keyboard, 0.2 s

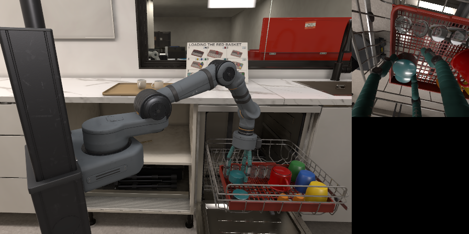R 290 569 830, -8 99 -10, 61 13 78, 80. Base. Camera 958, 0 33 94, 100 0 0

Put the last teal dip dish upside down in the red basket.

> f15 x39
